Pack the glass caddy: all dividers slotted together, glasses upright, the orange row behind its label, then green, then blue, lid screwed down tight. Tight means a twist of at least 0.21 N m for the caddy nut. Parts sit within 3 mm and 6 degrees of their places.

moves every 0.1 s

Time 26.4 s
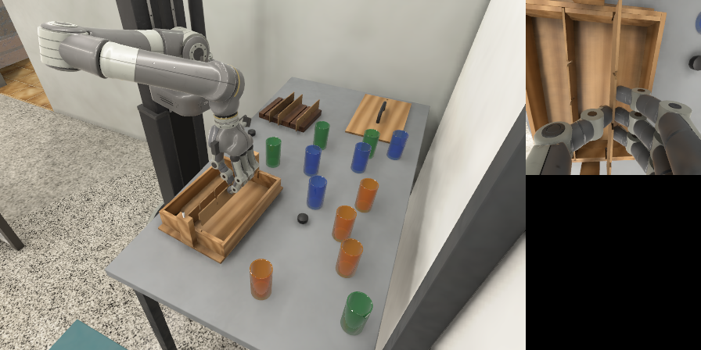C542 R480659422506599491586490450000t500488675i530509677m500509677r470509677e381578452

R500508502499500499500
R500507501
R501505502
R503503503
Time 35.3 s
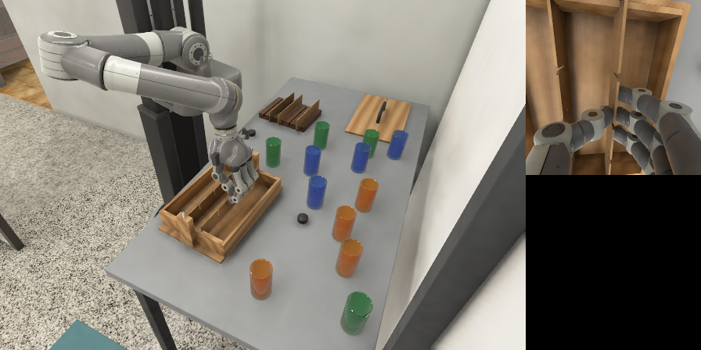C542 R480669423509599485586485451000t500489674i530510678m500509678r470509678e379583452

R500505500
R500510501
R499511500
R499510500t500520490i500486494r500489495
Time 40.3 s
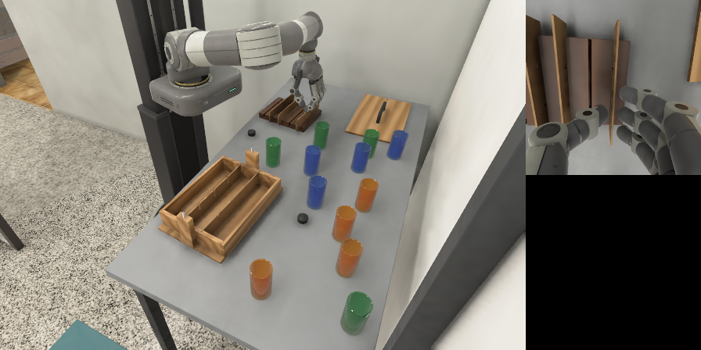C542 R542665542508600495584491447011t500482676i530516678m500516678r470516678e497579456

R502511499
R502513500
R501513500
R502511500
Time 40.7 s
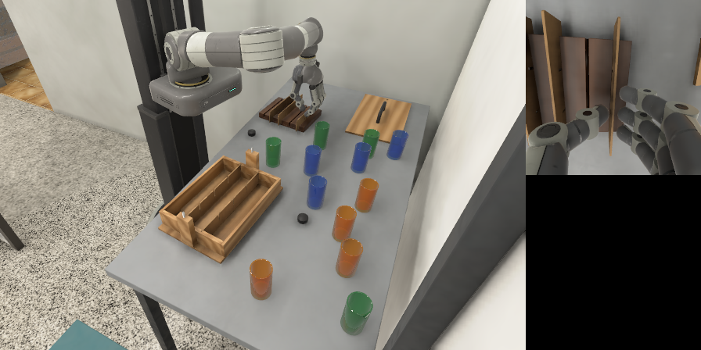C542 R543669542508600495584491447011t500482676i530516678m500516678r470516678e499581457

R502509499t500504500i500495500m500496500r500495500
R501505500t500505500i500494500m500495500
R500502500t500505500i500494500m500495500r500494500
R499501500t500505500i500494500m500494500r500494500
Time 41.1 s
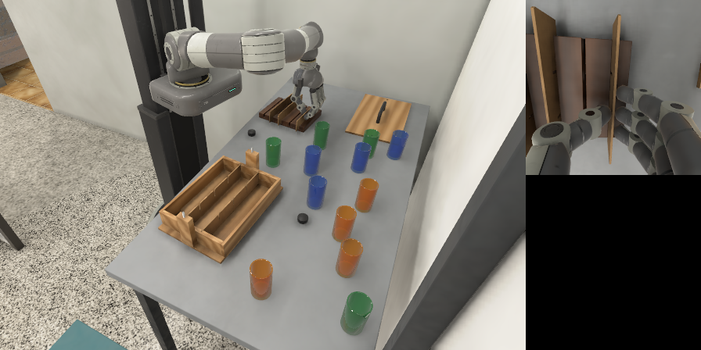C542 R543673542508600495584491447003t500486676i530511679m500512678r470512678e500582457

R499501500t500505500m500495500r500495500
Rt500504498i500497498m500498499r500498499
Rt500513493i500493496m500495496r500494496
Rt500522488i500488494m500490494r500489494
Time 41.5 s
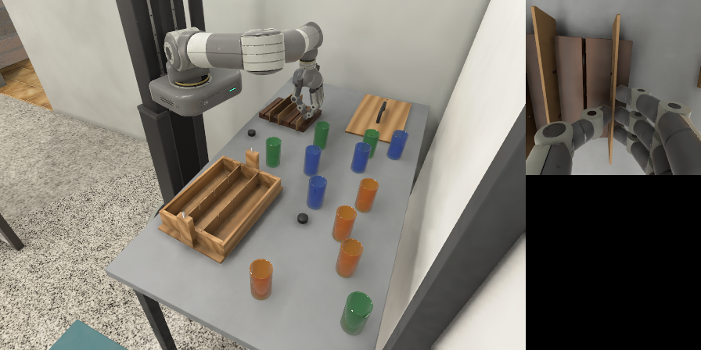C542 R543673542508600495584491447000t500487676i530509679m500510678r470510679e500582457

Rt500523488i500487494m500489495r500488494
R500498500m500489495
R500490500r500488495e499498500
R498480498500501500500e494493497
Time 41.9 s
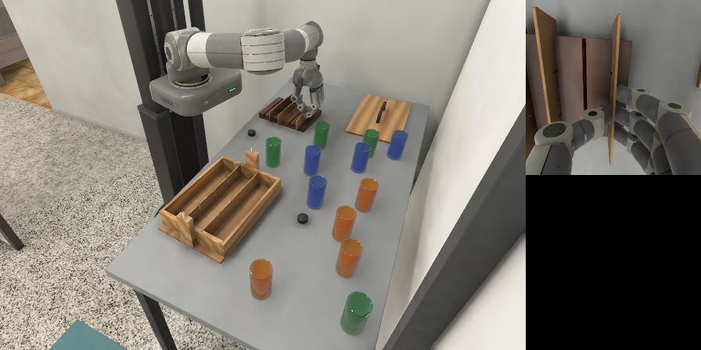C542 R543671542508600495584491447000t500489675i530509678m500509677r470509678e499582457

R492475489500506500500e485488492
R485473479499511500500e475485485
R479471471499514500500e466485480
R476470467500516501500
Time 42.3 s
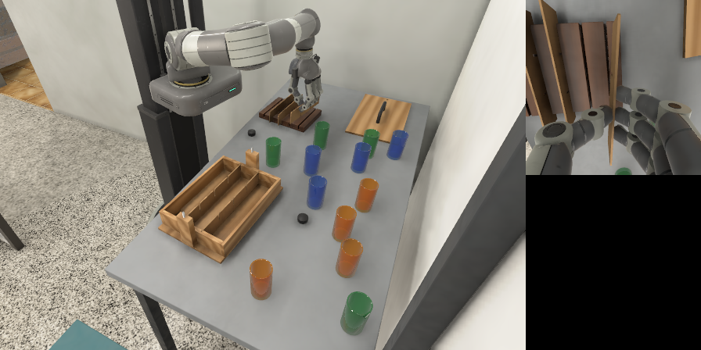C542 R537659534508599493576490436000t500489675i530509678m500509677r470509678e489576451

R476470466500517501500
R476471465499517501500
R476474463499517502500e454489484
R476475462499517502500e451493484
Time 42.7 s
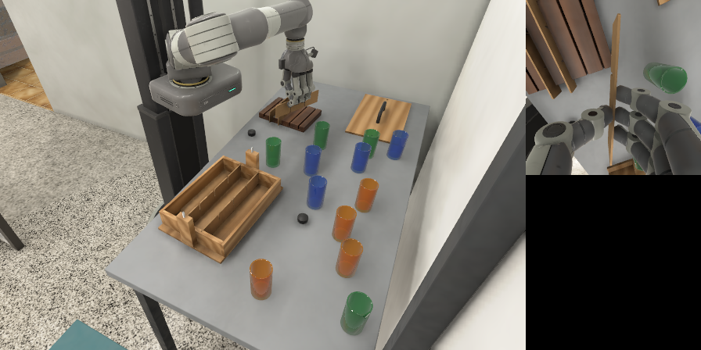C542 R528648520506599492560490421000t500489675i530509678m500509677r470509678e468570442

R474478460499518501500e448493488
R473481459499518501500e445494491
R473485458499517502500e444496494
R474489457500516502500e445498498
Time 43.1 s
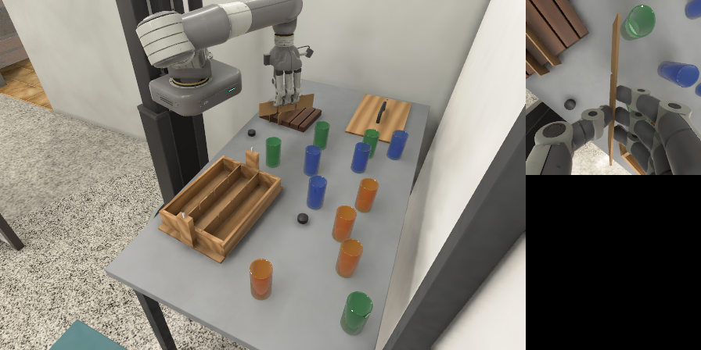C542 R515638500502600490534490406000t500489675i530509678m500509677r470509678e443569437

R473490457500516502500e444498501
R472491456499517501500e444498505
R472494456499517501500e446499509
R472497455499518502500e449500511
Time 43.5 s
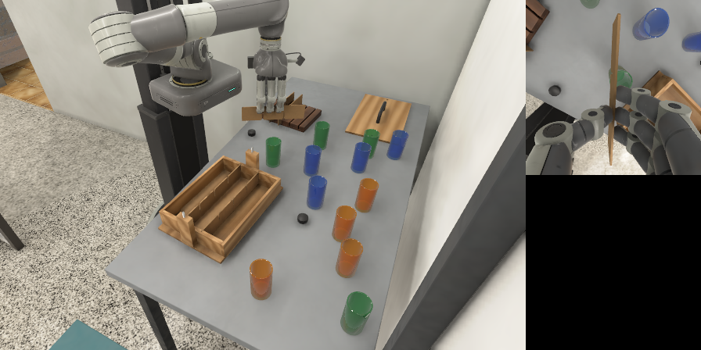C542 R502634481498600491510491401000t500489675i530509678m500509677r470509678e418569439

R473502456499518502500e455502512
R474508458499518501500e460505512
R473514460499518501500
R473519461499518501500
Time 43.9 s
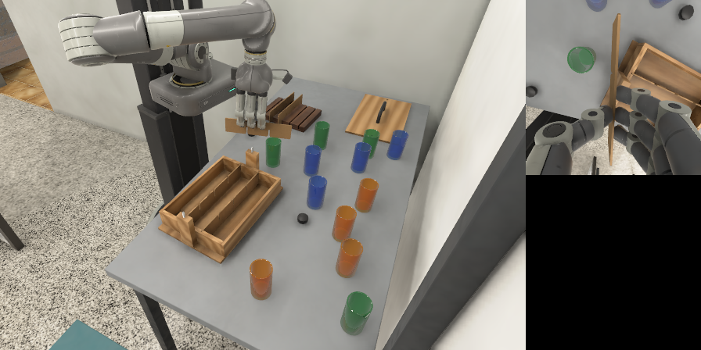C542 R492636465495600492486491401000t500489675i530509678m500509677r470509678e398572444

R475524462500518501500e472512510
R477527462500518501500e476514508
R479528464499516501500e481514506
R481527470499514501500e484513505
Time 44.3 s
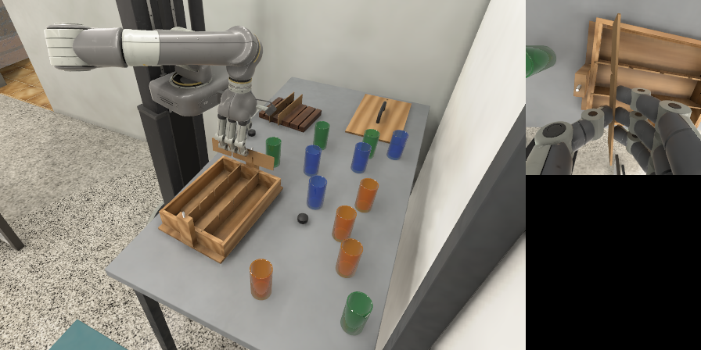C542 R480649447491599495458491410000t500489675i530509678m500509677r470509678e387578448

R487524481499510501500e491511502
R494519491499505501500e497509499
R499510497
R500503499
